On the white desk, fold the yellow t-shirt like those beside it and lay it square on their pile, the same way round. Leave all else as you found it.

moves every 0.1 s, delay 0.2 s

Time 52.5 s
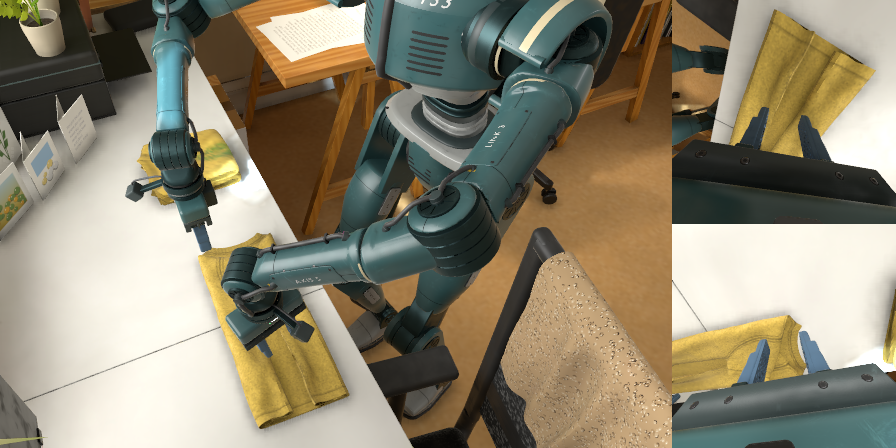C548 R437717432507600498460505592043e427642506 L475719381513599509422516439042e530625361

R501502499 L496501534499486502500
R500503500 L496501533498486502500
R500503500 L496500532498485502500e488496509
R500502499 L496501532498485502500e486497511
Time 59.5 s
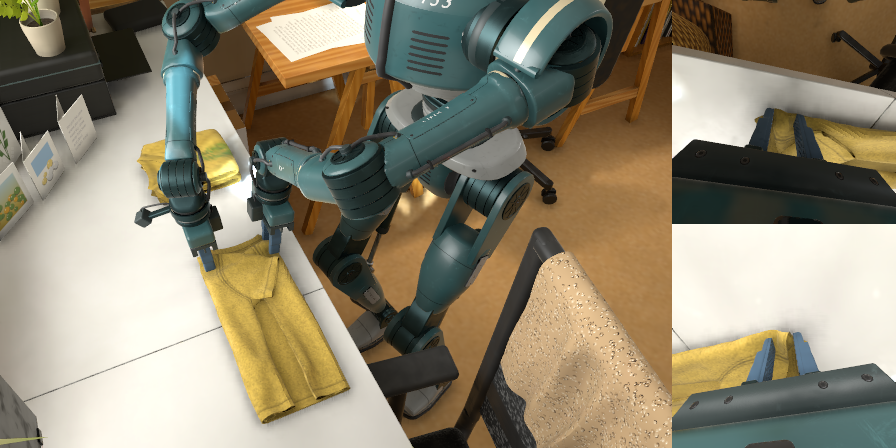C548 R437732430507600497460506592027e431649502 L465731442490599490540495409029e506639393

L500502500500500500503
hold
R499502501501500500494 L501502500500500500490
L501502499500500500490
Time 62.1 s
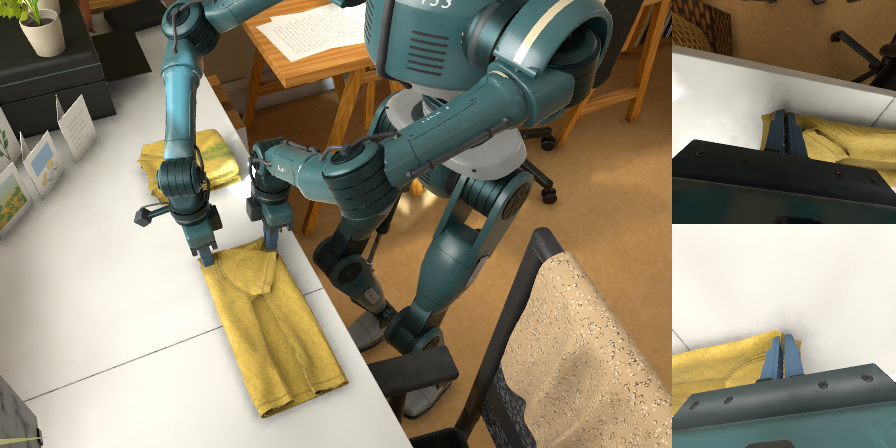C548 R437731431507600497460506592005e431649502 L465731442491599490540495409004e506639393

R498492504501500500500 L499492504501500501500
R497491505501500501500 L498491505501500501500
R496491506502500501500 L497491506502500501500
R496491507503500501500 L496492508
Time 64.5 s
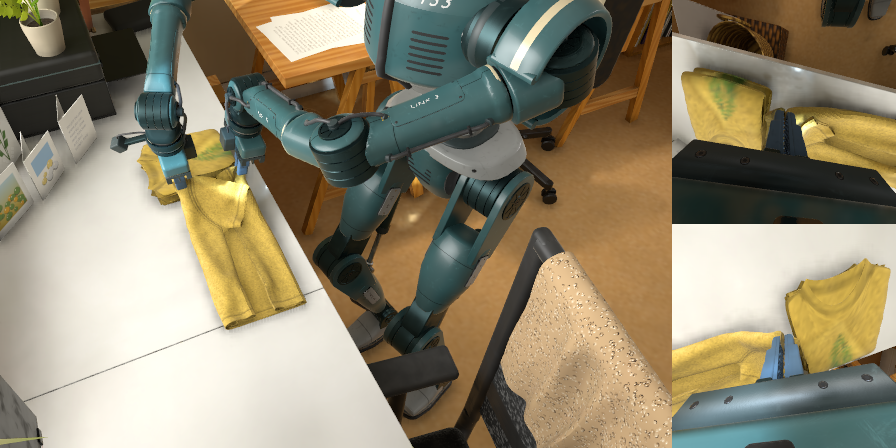C548 R421715467497598519461481590005e426634527 L449714479481598512539519410003e501642412

hold
L500501500
hold
R501498497 L501498498501500500500
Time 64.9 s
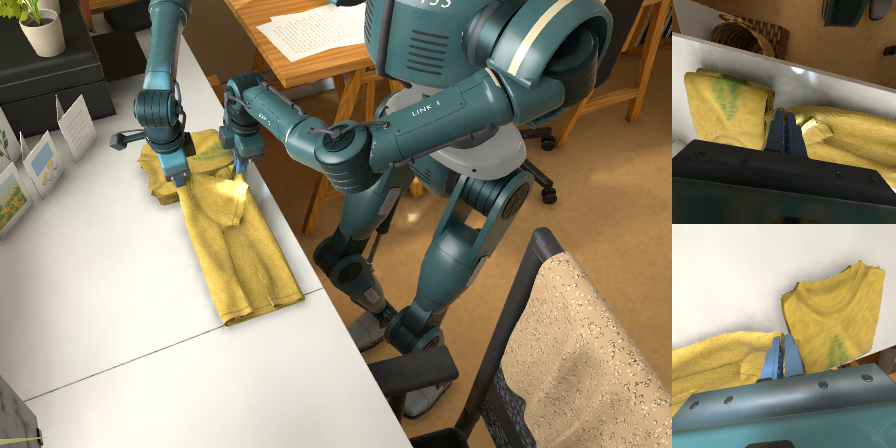C548 R420715468497598519461481590005e426633528 L448715479481597512539519410003e503647413

R503495494501500500500 L503495495
R504492491 L504492491501500501500
R505491489501500501500 L505491489
R506491488 L505491489501500500500
R506491487501500501500 L506492488
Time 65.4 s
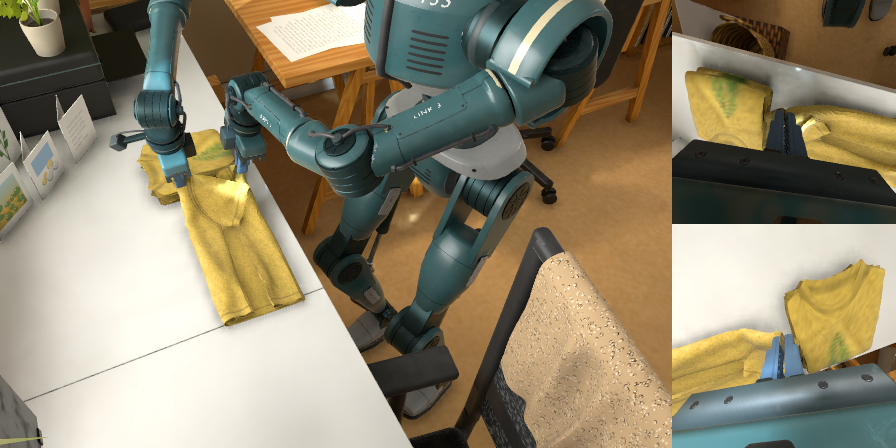C548 R421713466497598520461481590005e425633526 L449713477480597513539520410003e503646410

R506491486502500500500 L507492486501500500500
R507492484 L507491485502500500500
R508493484502500501500 L508492484502500500500
R508493483 L509494483
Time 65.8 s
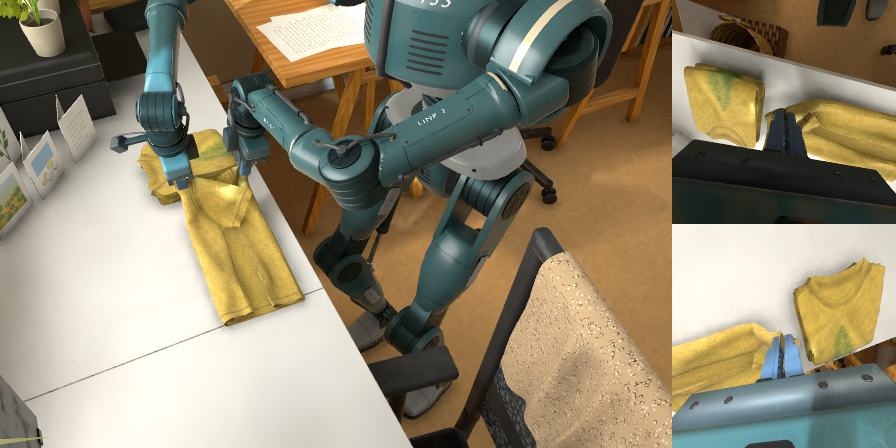C548 R424709460496598521462479590005e425633520 L452709472480597514539521410003e505645402

R509494481 L509495482501500501500e508495478
R510495479501500500500 L509495481502500501500
R510495478502500501500 L510495479
R510495478502499501500 L511496478502500500500
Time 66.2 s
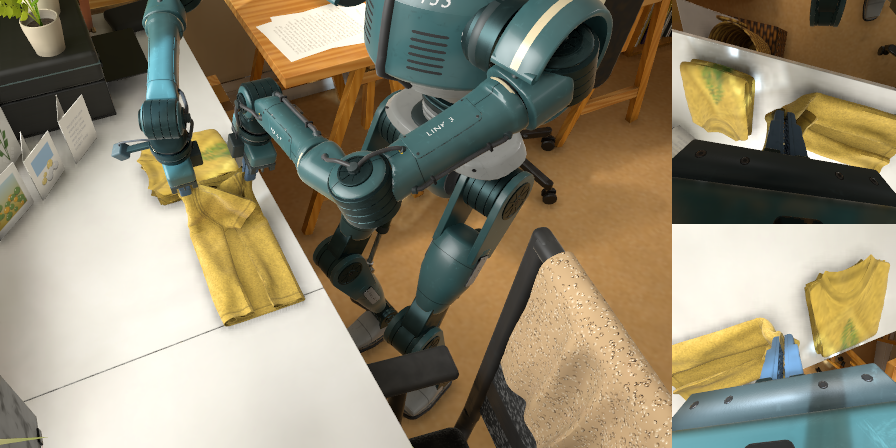C548 R427706453495597523462477590005e424633513 L455706464479596516539523411003e508644393

R511497478502500501500 L511497478
R511498477 L511497478502500500500
R511499477502500501500 L511499478502500501500
R511501477 L511501478
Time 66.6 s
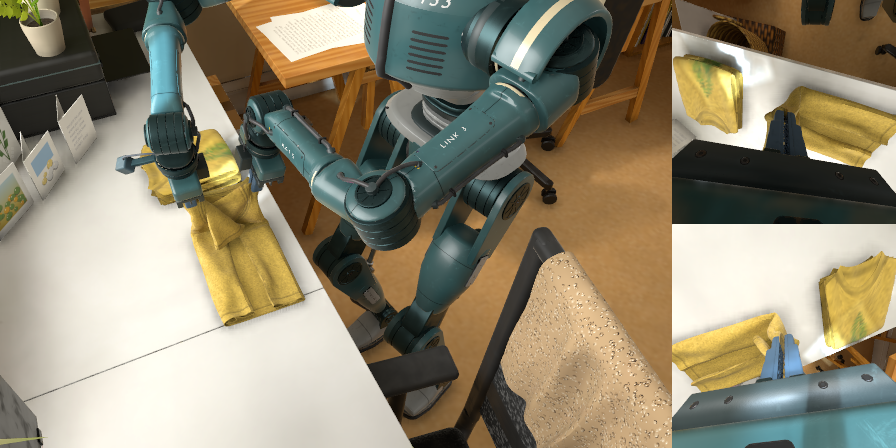C548 R432704443494596526462474589005e426634502 L460704455478596519539526412003e514643383

R508502484 L508502485501500500500
R503501494 L503501494
hold
L500500500
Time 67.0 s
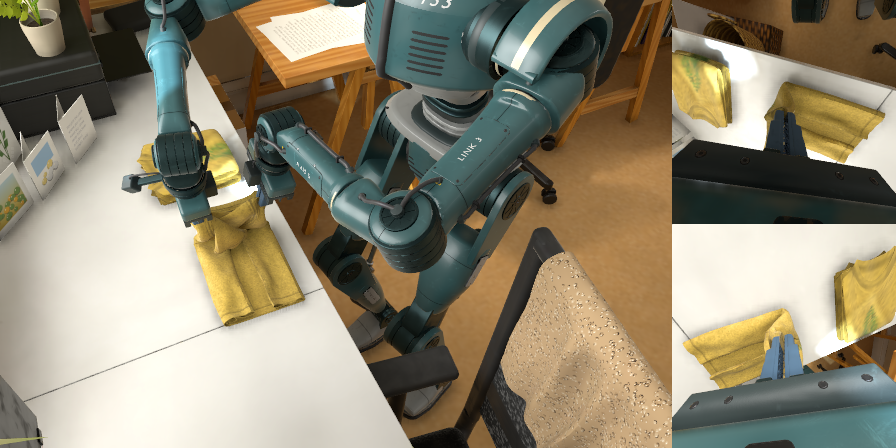C548 R436704434493596528462472588005e428635492 L464704446477595521539528412003e521643375

hold
Le497492499
Le493481498
Le490474498
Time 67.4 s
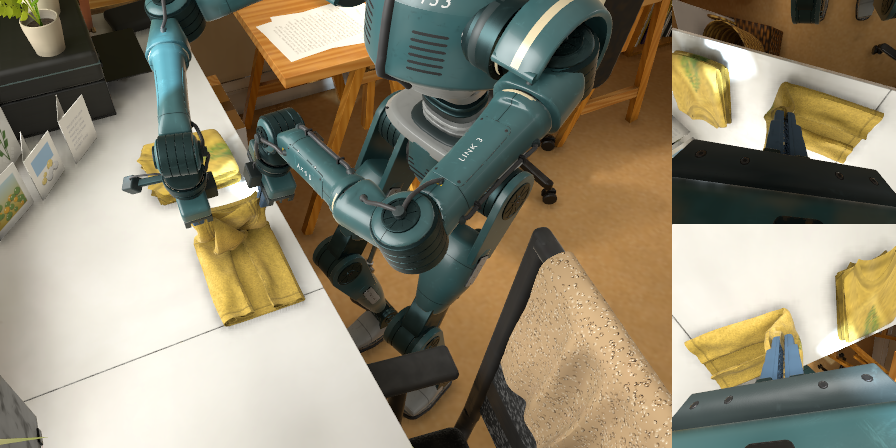C548 R436704434493596527462472588005e428635491 L464704446478595521539528412003e521643374

Le489472500
R500499500501500500500 Le490475502
hold
Le498495501
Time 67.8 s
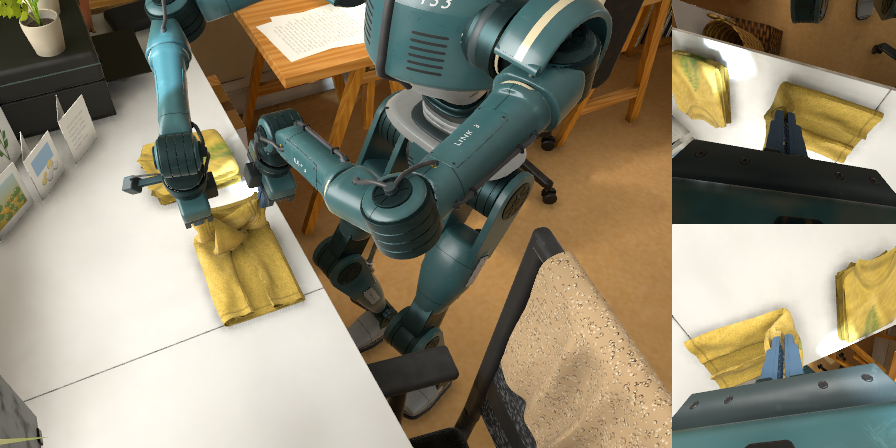C548 R436704434493596527462472588005e428635491 L464704446478595521539528412003e517633374

hold
hold
hold
R501501497 L501501497
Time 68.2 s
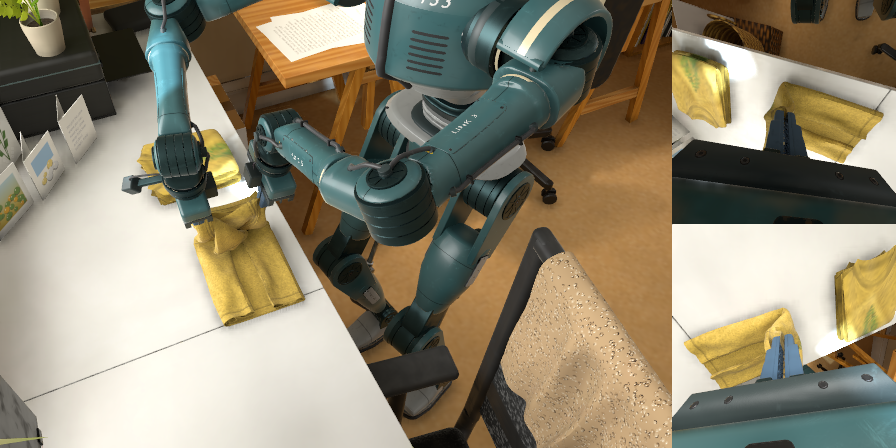C548 R436704434493596528462472588005e428635491 L464704446478595521539528412003e516629374

R503502494 L503502494501500501500
R504503491501500501500 L505503491
R505504489 L506503489
R506505487 L506504487501500500500
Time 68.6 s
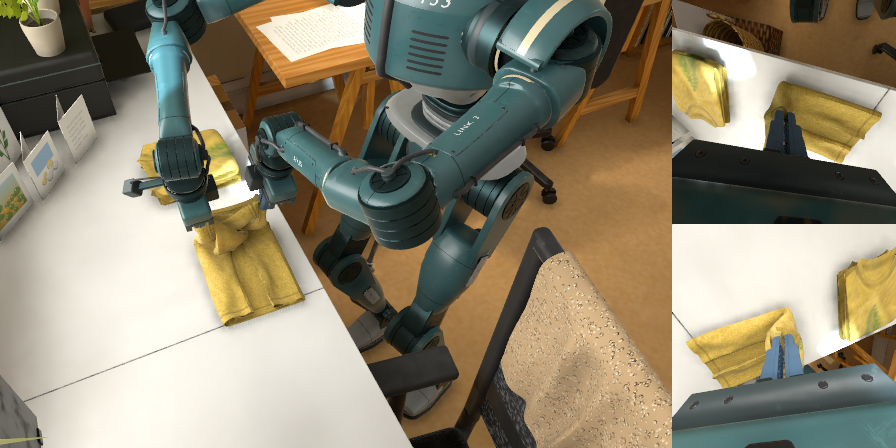C548 R437705432493596528462471588005e429635490 L465705444477595521538529412003e517629373

R507505485501500500500 L507506486
R508506484 L508507485502500500500
R508508483501500501500 L508508484e514500488
R508509483501500501500 L509509483501500501500e514500489
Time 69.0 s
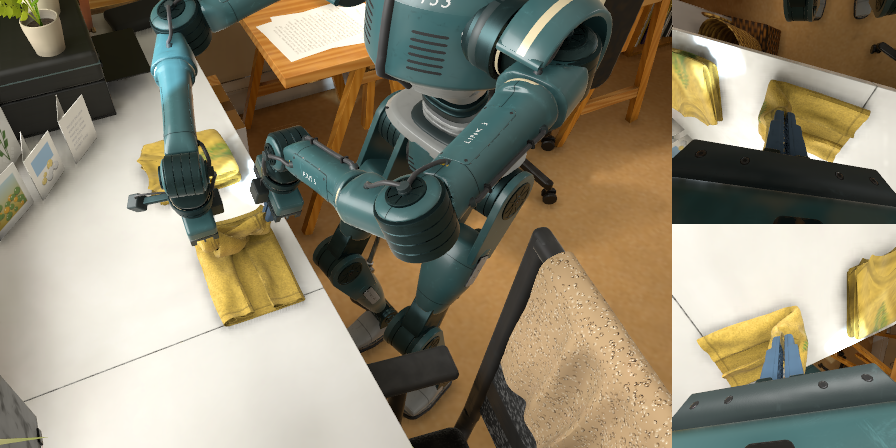C548 R439707426493595530463470588005e432637483 L467707439477595522538530413003e521630369

R508509482502499501500 L508509483501500501500
R508509482 L509510483502500500500
R509510482501500501500 L509511482
R508512483501500501500 L508511483501500501500
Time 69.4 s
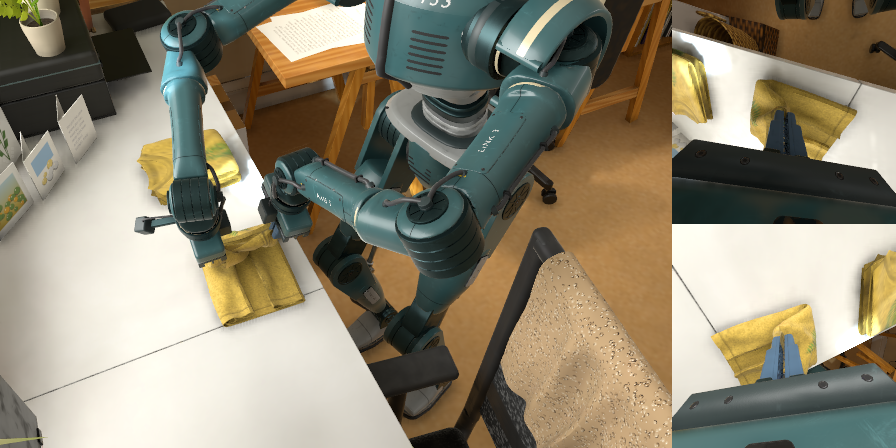C548 R443711418492594532462467587005e437639474 L471711431476594524538532413003e528631364

R508513484501500501500 L508512484501500501500
R507513485501500501500 L508513485502500501500
R507514486501500501500 L507514486
R506514488501500501500 L505514489501500500500
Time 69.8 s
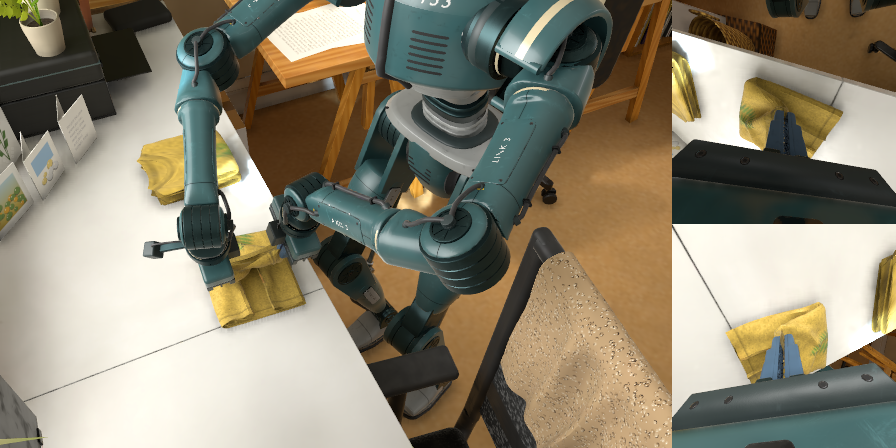C548 R446716411491594534463466586005e445641466 L474716424475593526538534414003e535633360

R504513490501500501500 L504514491501500500500
R503513492 L504513493e505503498
R503512494501500500500 L503512494501500501500e504503499
R502510496 L502509495
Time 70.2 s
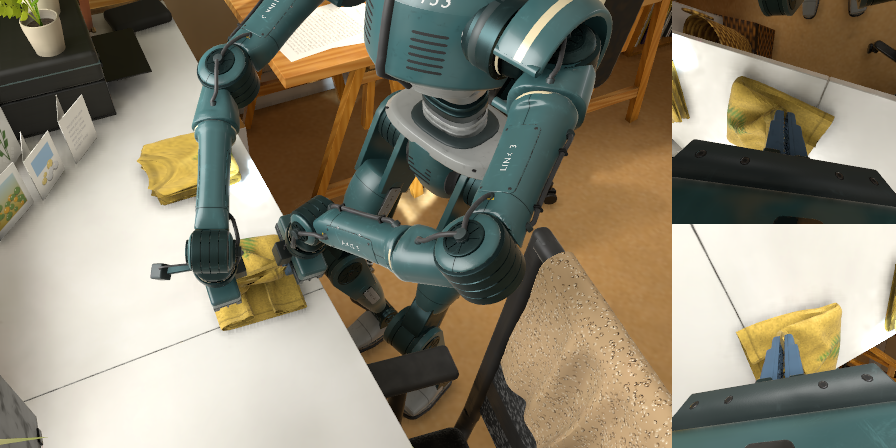C548 R449722406490593535463464586005e454644458 L476722419475593528538536415003e539636358

R502508497501499501500 L502507497501500500500
L501505499
R500501500
hold
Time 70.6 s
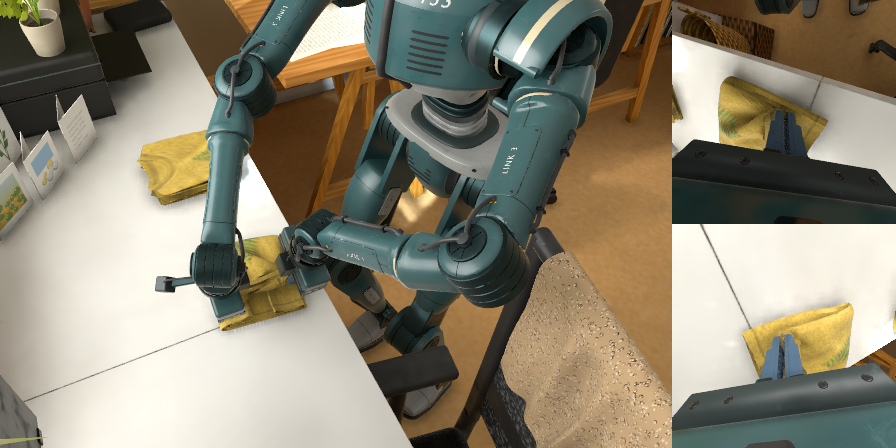C548 R450726404490593536463462585005e461646454 L477726417474592529537537415003e541637358

hold
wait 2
R500500500500501500510 L500500500500500500510
R500500500500501500503 L500499500500500500504
R500500499
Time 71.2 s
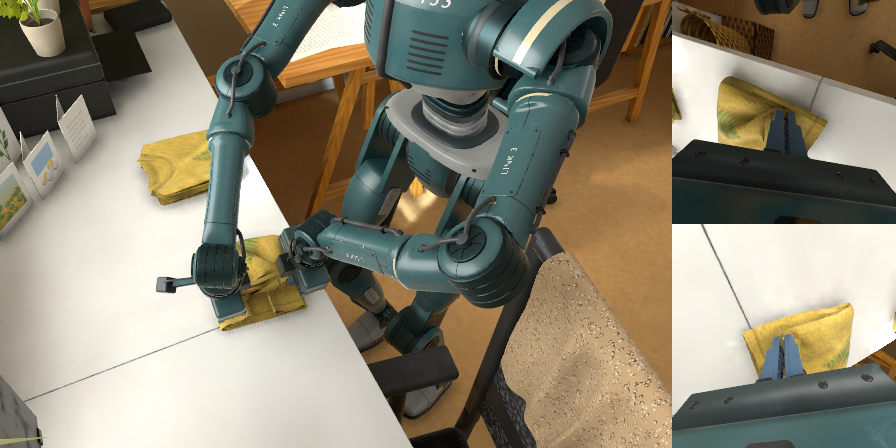C548 R450726405489593536463462585005e462647454 L477726417474592529537537415003e541637358

hold
L500500499
hold
hold
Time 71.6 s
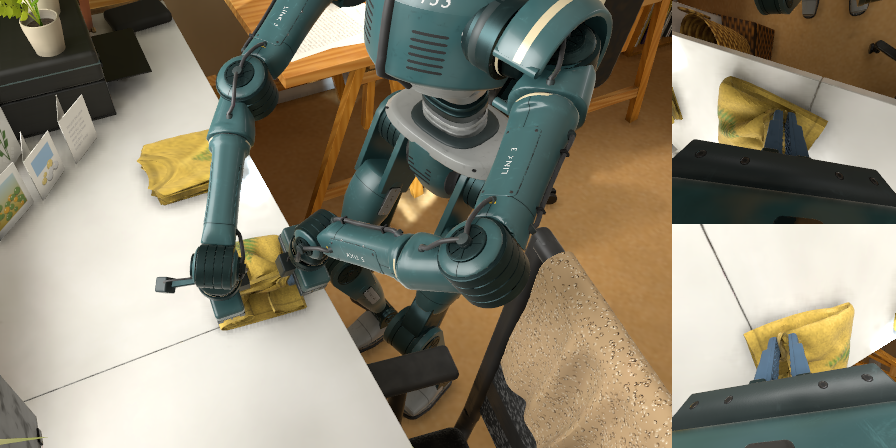C548 R449726404490593536464462585015e462646454 L477726417474592529537537415005e541637358

hold
R500500500500500500506 L500500500500500500507
R500499500
R500498500500500500508 L500499500500500500511
